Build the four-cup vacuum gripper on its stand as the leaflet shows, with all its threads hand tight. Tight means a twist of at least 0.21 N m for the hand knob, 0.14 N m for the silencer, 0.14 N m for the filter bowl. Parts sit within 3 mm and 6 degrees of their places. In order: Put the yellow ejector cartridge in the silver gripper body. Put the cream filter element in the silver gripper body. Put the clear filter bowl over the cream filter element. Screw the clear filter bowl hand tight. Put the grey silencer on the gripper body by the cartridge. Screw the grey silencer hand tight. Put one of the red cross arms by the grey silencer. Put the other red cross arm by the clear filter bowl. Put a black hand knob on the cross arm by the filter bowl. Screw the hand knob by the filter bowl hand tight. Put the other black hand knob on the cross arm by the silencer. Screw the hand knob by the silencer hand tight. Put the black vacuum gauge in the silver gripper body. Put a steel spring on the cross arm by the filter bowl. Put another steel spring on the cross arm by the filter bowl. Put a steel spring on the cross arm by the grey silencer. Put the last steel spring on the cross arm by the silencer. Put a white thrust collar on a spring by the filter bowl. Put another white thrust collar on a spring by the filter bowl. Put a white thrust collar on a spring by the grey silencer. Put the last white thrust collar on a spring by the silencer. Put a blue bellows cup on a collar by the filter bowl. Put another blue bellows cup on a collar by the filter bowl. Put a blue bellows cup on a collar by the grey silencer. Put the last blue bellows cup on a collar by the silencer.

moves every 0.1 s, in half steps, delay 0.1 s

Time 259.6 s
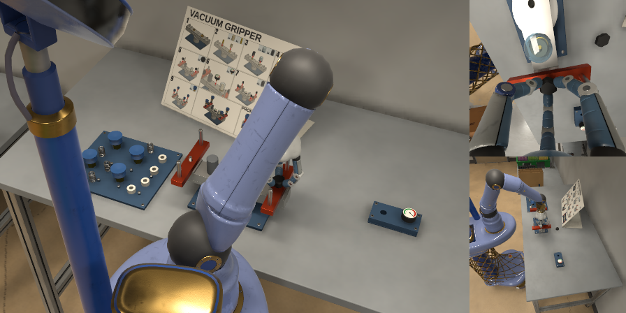C543 R530754502500600499593500537021t500482646i517509646m484510646e527638441

R499500498500588500500e500500500
R499500498500570500500
R499500498500546500500
R499500498500526500500e502500499
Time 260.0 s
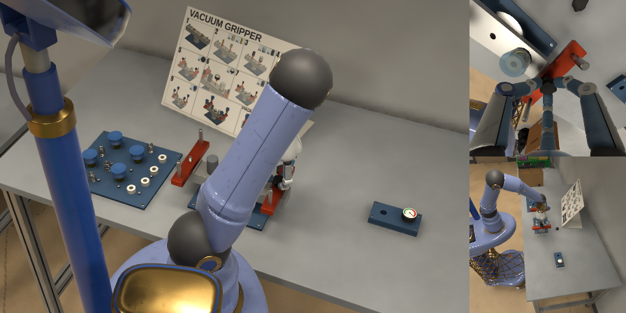C543 R529754501499600499597500475021t500481646i517509646m484509646e526638441

R499500498500512500500
hold
Ri483493491m514490492
hold
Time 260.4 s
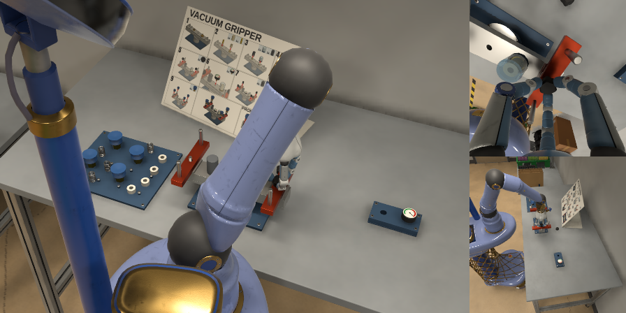C543 R529754501499600500593500463021t500481646i517509646m484509646e526638441

Rt500507497i491496496m508494496
Rt500501500i499499500m501500500
Rt500499500i501500500m499501500
Rt500499500i501500500m499501500
Rt500498500i501501500m498501500
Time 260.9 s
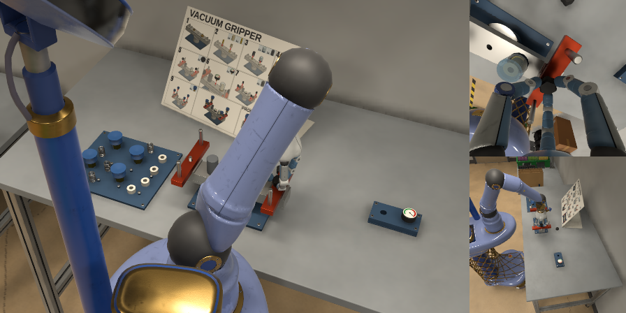C543 R529754501499600500593500463025t500479646i519510647m483510646e526638441

Rt500498500i502501500m498501500
Rt500498500m498501500
Ri501501499
Rm498501500
Rt500499500i501501500
R500496500m498501500
R500490500t500499500
R500486500500494500500
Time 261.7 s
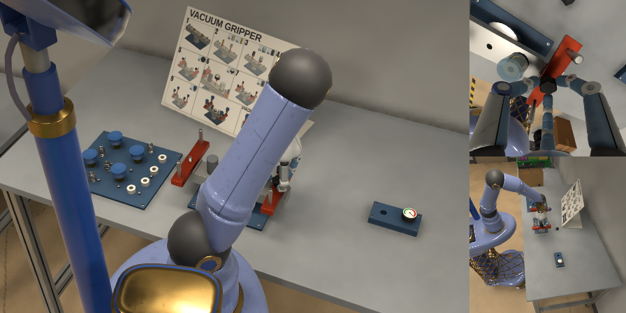C543 R528754501499600499593500463031t500476646i521512646m480512646e526638441

R500486500500484500500
R500490500500466500500
R500496500500442500500
R502500499500420500500
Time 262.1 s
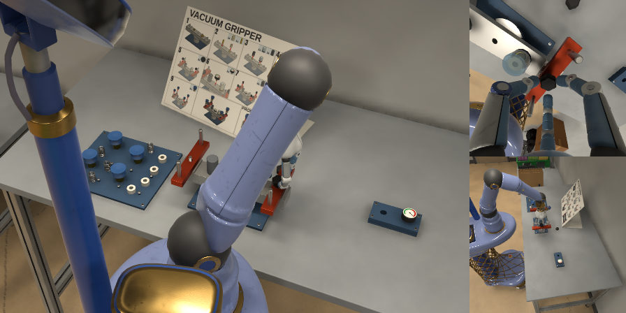C543 R529751501500600500597500475032t500476646i521512647m479512646e526637439

R502500499500404500500
R500500500498394501500
R500500500498392501500
R500500500500390500500
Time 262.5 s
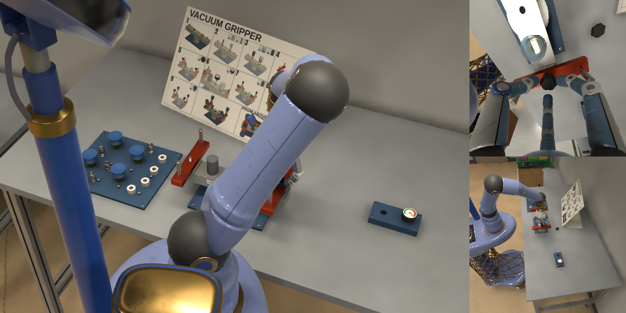C543 R530751502500600499591500541032t500476646i521512647m479512646e534641436

R500500500500390500500
R500500500500390500500
R502500501500390500500
R501500502500392500500
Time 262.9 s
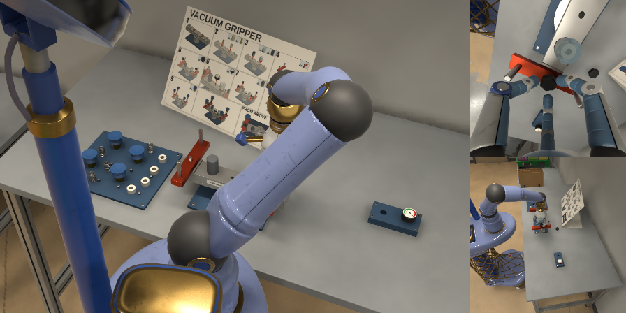C543 R530751503501600499533500594032t500476646i521512647m479512646e543648433

R500502500500390500500
R498502501500392500500
R500500500500392500500
R500500500500390500500
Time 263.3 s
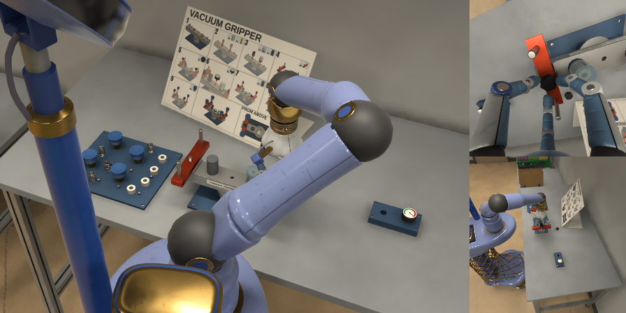C543 R529751504501600500455500590032t500476646i521512647m479512646e552657431

R500500500499390498500
R498500501499390498500
R498500501499390498500e527544500
R500500500500390500500
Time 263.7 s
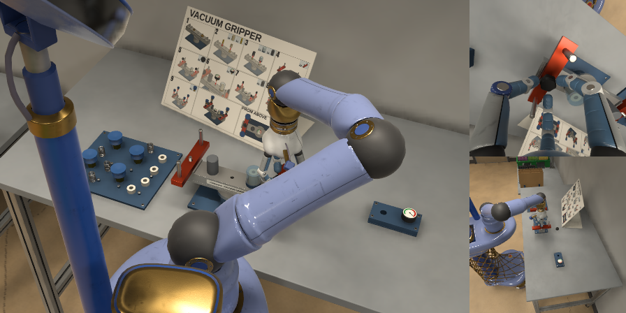C543 R528751504501600501405501530032t500476646i521512647m479512646e558665430

R502500499500390500500
R500500500500390500500
R499500498499390498500e518540503
R500500500499390498500e513530502
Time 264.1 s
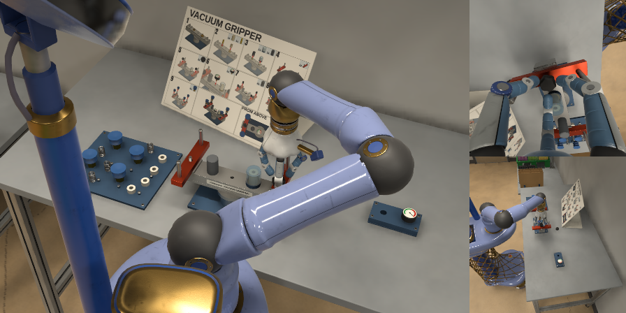C543 R527751503500600501412500452032t500476646i521512647m479512646e563673430

R500500500500392500500e502508501
R498500501500396500500
R498500501500406500500
R500500500500424500500
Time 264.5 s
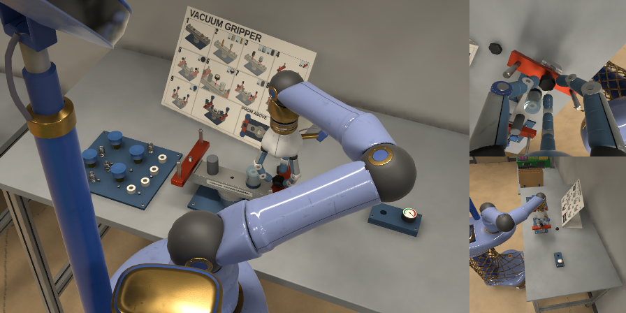C543 R527751502499600501472501404032t500476646i521512647m479512646e564678430

R500504500500448500500
R500510500500470500500e499496502
R500516500500488500500e494484502
R500514500e494486502
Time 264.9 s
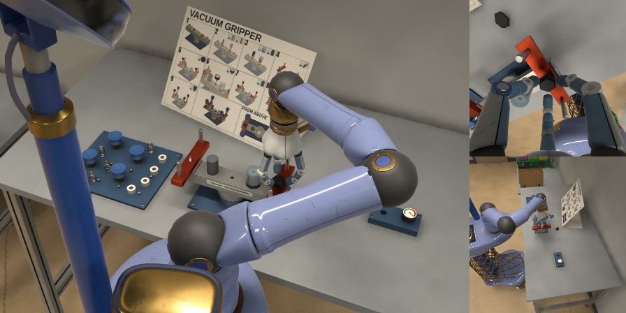C543 R527752502499600500514500401032t500476646i521512647m479512646e565680431

hold
hold
Rt500502500i498499500m501499500
Rt500505500i495498500m504497500
hold
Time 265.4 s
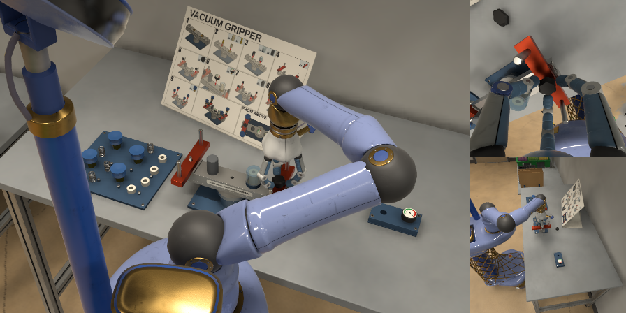C543 R527754502499600500515501401031t500477646i521512647m479512646e565678431

Rt500505500i495498500m504498500
R500500500t500499500i495497500m504498500
Rt500502499i498498499m502499499
Rt500506497i493495496m507496496
Rt500511496i488493493m511493494
Rt500509497i490495495m509495496
Rt500508497m509495496
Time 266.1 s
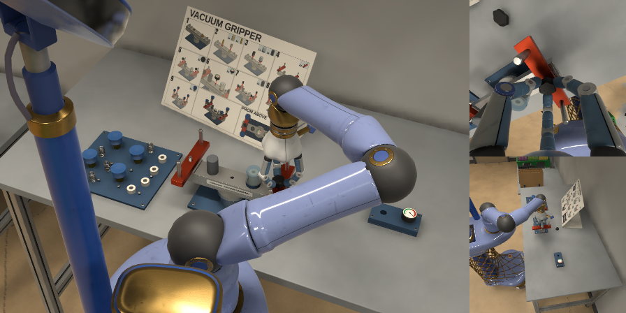C543 R527754502499600501515501401022t500481646i516509646m484510646e565678431

Rm509494496
Ri490494495
Rt500508496m509494495
Rt500509496m510494495
Ri489494494
Rm510493495
R500500500500510500500
R500500500500522500500t500510496i488493494
R500498500500544500500m511493494
R500500500500564500500
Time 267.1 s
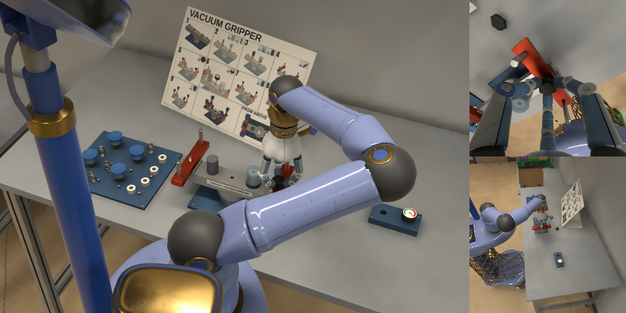C543 R527754502499600501504501400022t500481646i516509646m483509646e564678431

R500500500500584500500m512492494
R500498500500596500500t500511495i487492493
R500500500500600500500e484470501
R502500499500602500500e484470501
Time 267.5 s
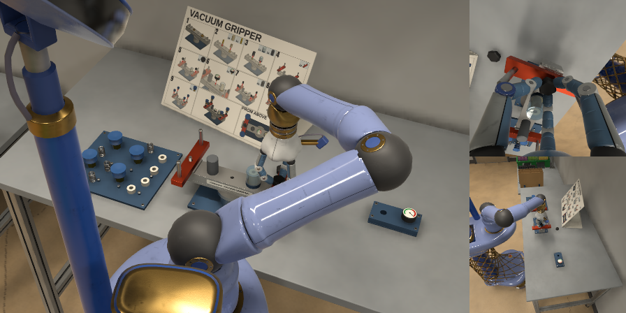C543 R527754503500600501444501417021t500481646i516509646m484510646e562671431

R502498499500602500500e480466502
R502500499500602500500
R502500499500602500500
R502500499500602500500
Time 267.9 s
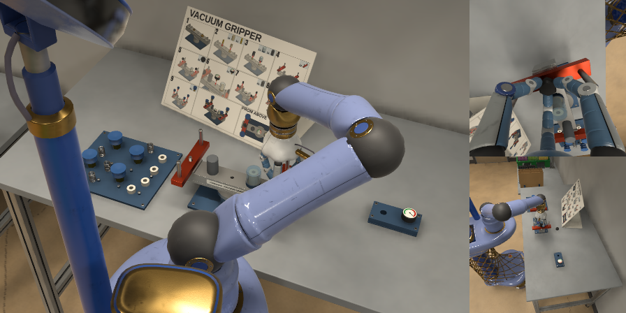C543 R527754504501600501403501477021t500481646i516510646m483510646e557664431

R501500498500602500500
R501500498500602500500
R502500499498602501500
R502500499498602501500t500510496i487492493m513490493
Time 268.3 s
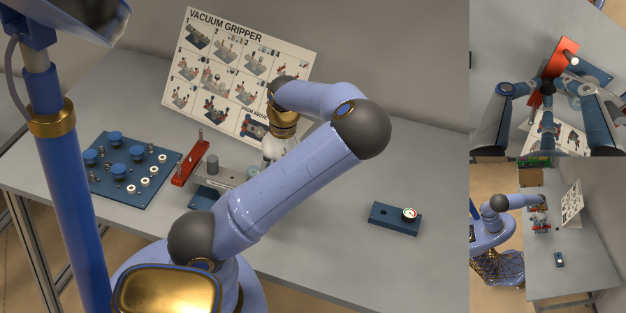C543 R528754504501600501413501549021t500481646i516510646m483510646e551656433

R502500499500604500500
R501500498500602500500
R501500498500602500500
R501500498500602500500
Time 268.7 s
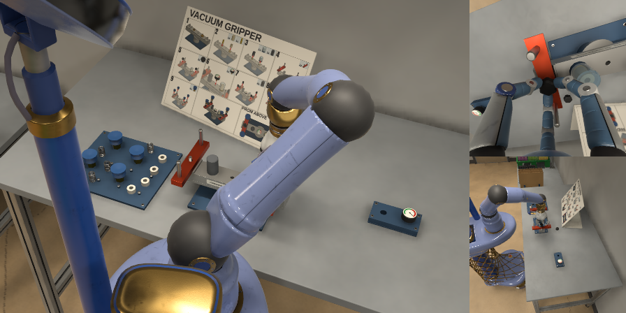C543 R529754504501600500469501595021t500482646i516510646m484510646e543649435

R501500498500604500500
R501500498500604500500
R499500498500602500500
R499500498500602500500
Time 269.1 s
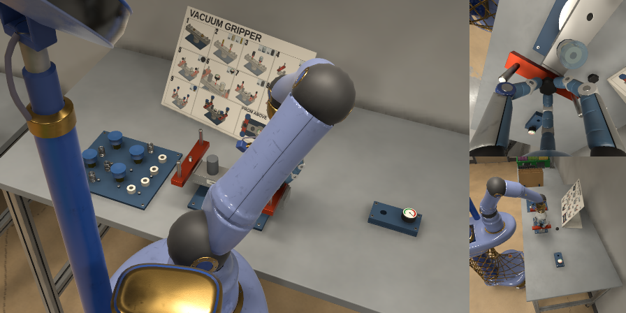C543 R530754503501600499543500590021t500481646i517510646m484510646e536643438

R499500498500602500500
R499500498500602500500
R499500498500602500500
R499500498500600500500e489494503
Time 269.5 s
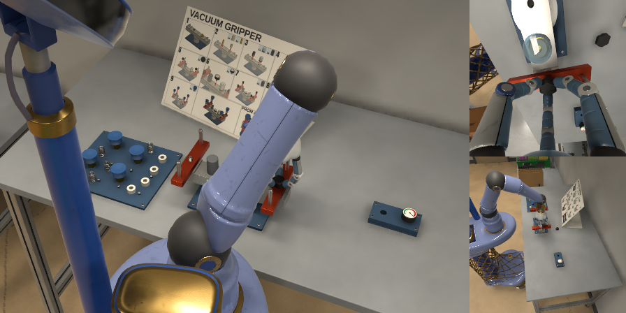C543 R530754502500600499593500537021t500481646i517509646m484509646e528639441

R499500498500592500500e499500498
R499500498500580500500e505502496
R499500498500560500500e503500497
R499500498500538500500i485494493m511491494
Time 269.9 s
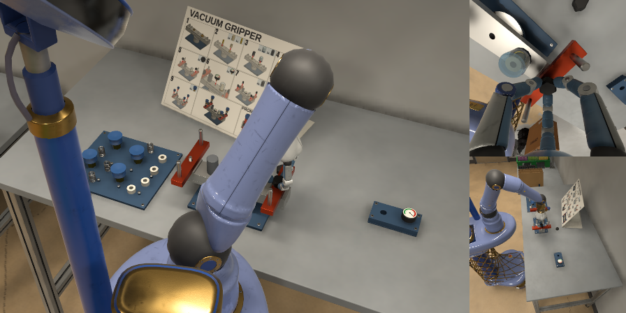C543 R529754501499600499597500475021t500481646i517509646m484509646e527639441

R499500498500518500500
hold
hold
Rt500508497i489494495m509493495
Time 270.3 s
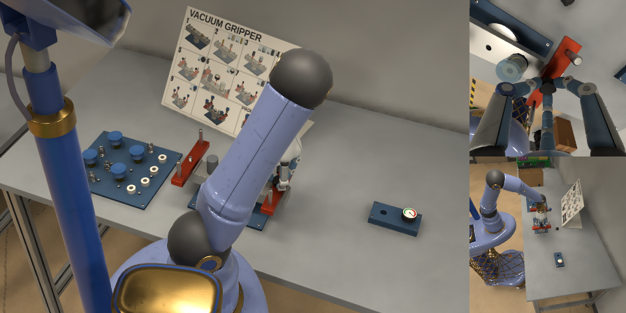C543 R529754501499600500593501463022t500480647i517510647m483509646e527638441

Rt500503499i496498498m504497498
Rt500499500i501500500m499500500
Rt500499500i501501500m499501500
Rt500498500i501501500m498501500
Rt500498500i501501500m498501500
Rt500497500i502502500m497501500
Rm498501500
hold
Rm499501500
hold
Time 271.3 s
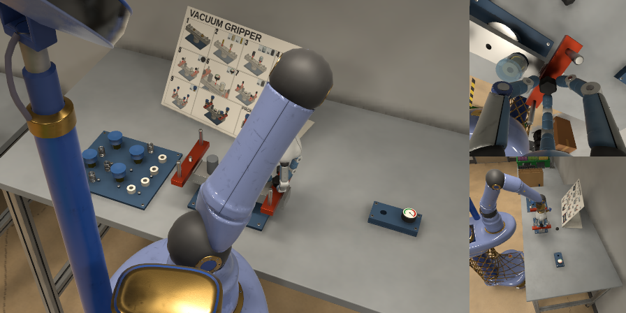C543 R529754501499600499593500463031t500476647i521512647m480511646e527638441

R500492500m499501500
R498486501
R498484501500490500500
R500488500500476500500
R502494499500454500500
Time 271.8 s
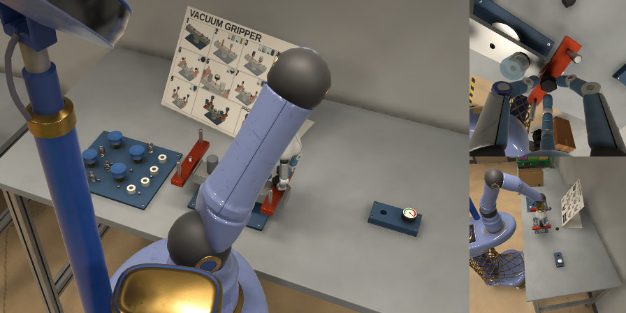C543 R528752501499600500594500466032t500476647i521512647m479512646e526637440

R502498499500430500500
R502500499500410500500
R500500500500398500500
R500500500500392500500
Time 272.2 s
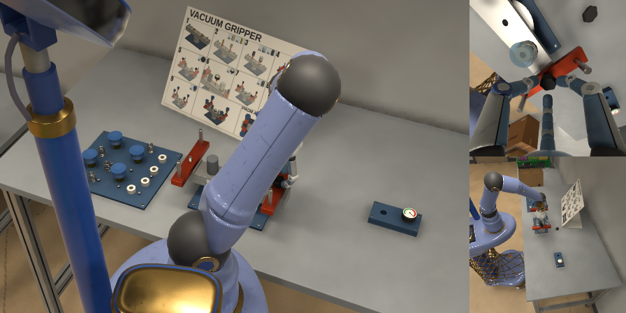C543 R529751501500600499599500513032t500476647i521512647m479512646e531640437

R500502500498392501500
R500502500498390501500
R500500500500390500500
R499498498500390500500
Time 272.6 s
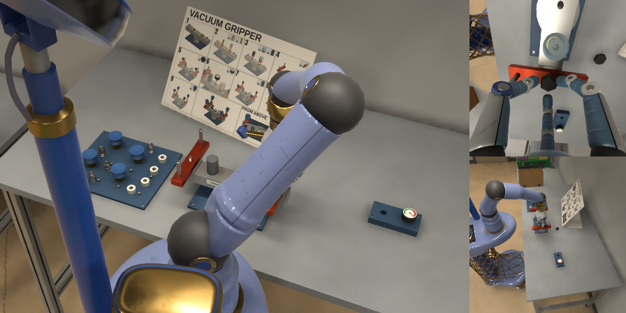C543 R530751503500600499560501580032t500476647i521512647m479512646e540646435

R499500498500390500500
R500502500500390500500
R500500500500390500500
R500500500500390500500
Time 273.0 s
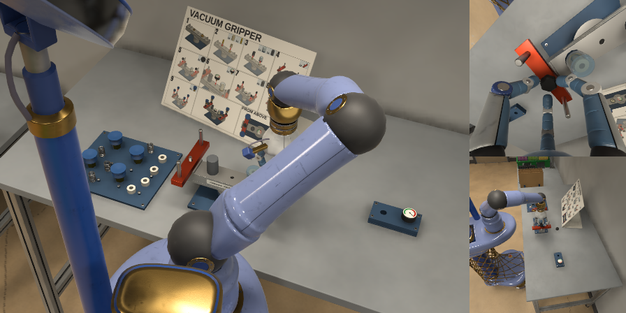C543 R530751503501600500484500599032t500476647i521512647m479512646e549654432

R501500502500390500500
R501500502499390498500
R498500501499392498500
R498500499500392500500
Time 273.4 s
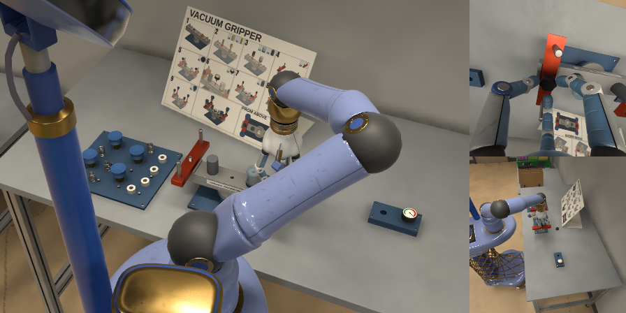C543 R529751504501600501417500556032t500476647i521513647m479512646e556662431

R500500500500390500500e527544498
R502500499500390500500e525546499
R500500500500392500500e521542500
R500500500500390500500e519538501
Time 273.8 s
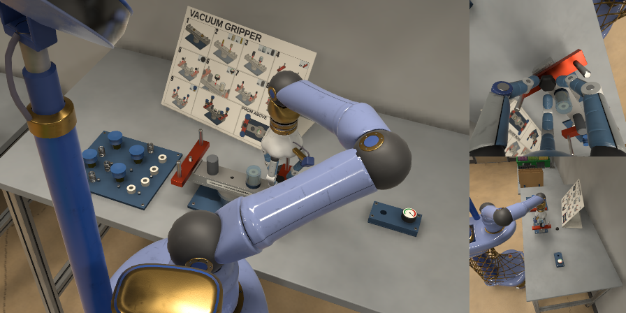C543 R527751504500600501402500480032t500476647i521513647m479512646e561671430

R500502500499390498500e518536503
R498502501499390498500e505512503
R498500501500390500500e500504500
R500498500500400500500e506514498
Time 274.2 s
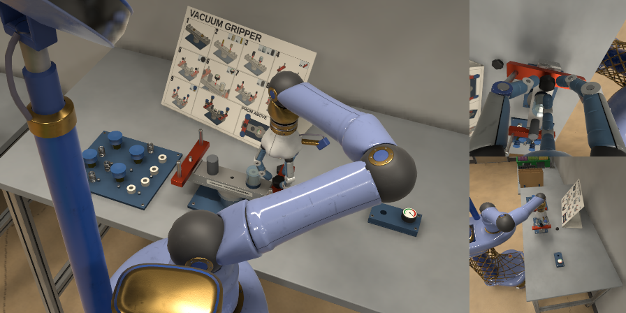C543 R527752503500600501446501416032t500476647i521513647m479512646e564677431

R502500499500412500500
R500504500500436500500
R498508501500460500500e500502500
R500512500500482500500e496488499
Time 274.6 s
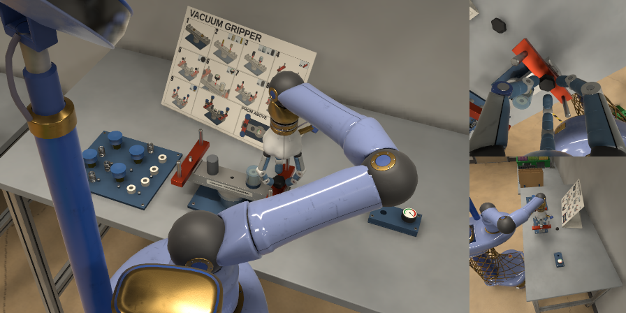C543 R527752502499600500507500400032t500476647i521513647m479512646e566681431

R502514499e496484499
R500510500e498490501
R500504500500500500500
hold
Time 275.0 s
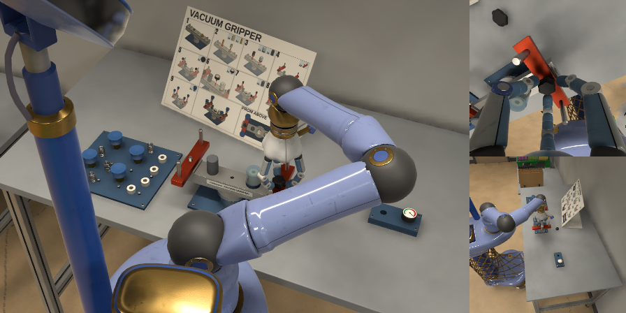C543 R527754502499600500515500401032t500476647i521513647m479512646e565678431

Rt500503500i498498500m501499500
Rt500506500i495497500m504498500
hold
Rt500501499i495497499m504498500
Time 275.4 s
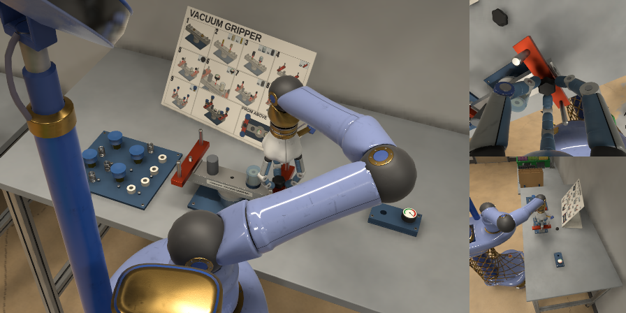C543 R527754502499600500515500401027t500479647i518511647m481511646e565678431

Rt500500499i495497499m504498500
Rt500504499i497498499m502499500
Rt500509498i493496497m506496497
Rt500511496i490494495m509495495
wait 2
Rm509494495
Rt500510496i490494494
Ri489493494
hold
Rm510494495
Rt500511495
R499498498500510500500i488493494m510493494
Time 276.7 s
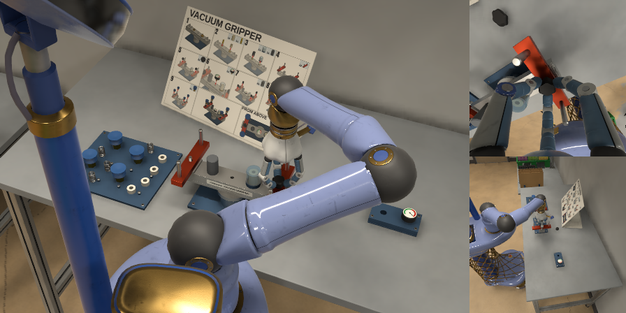C543 R527754502499600500515500401022t500480647i516509646m483510646e565678431

R499498498500522500500
R499498498500544500500t500512495i487493493m511492494
R500498500500564500500i487492493m512492494
R500498500500584500500
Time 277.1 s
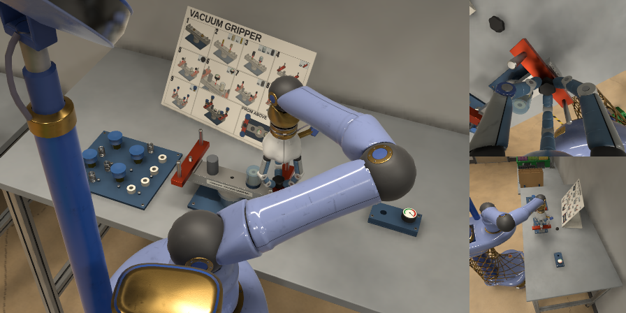C543 R527754502499600501499501400021t500480647i516509646m484510646e564677431

R500498500500596500500
R500500500500602500500e484470501
R500500500500602500500
R500500500500602500500
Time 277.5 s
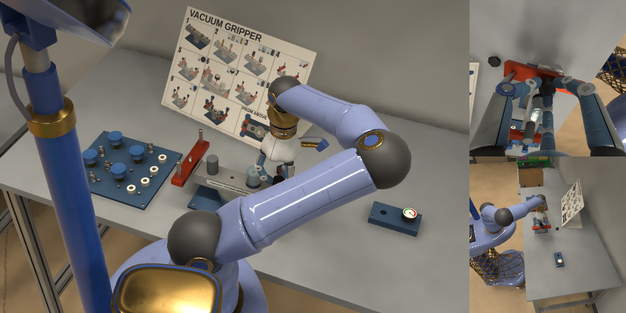C543 R527754503500600501437501422021t500481647i516509646m483510646e561670431

R500500500500602500500
R502500499500602500500
R502500499500604500500
R502500499500604500500
